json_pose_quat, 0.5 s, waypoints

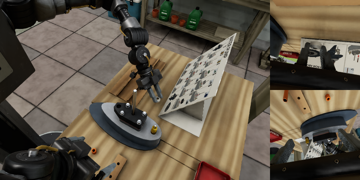R 469 -9 992, 17 56 -81, -96 29 0, 110. L 574 351 851, 59 -31 -74, 46 89 0, 26. Base. Camera 602 -128 1468, -18 61 -77, 94 34 5
{"right": {"position": [0.469, -0.009, 0.992], "rotation": [0.249, -0.565, 0.765, 0.184], "gripper": 0.110}, "left": {"position": [0.574, 0.351, 0.851], "rotation": [0.348, 0.219, 0.908, -0.084], "gripper": 0.026}, "base": [0.000, 0.000, 0.000]}

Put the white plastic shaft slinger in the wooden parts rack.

{"left": {"position": [0.578, 0.351, 0.820], "rotation": [0.349, 0.218, 0.908, -0.084], "gripper": 0.000}}
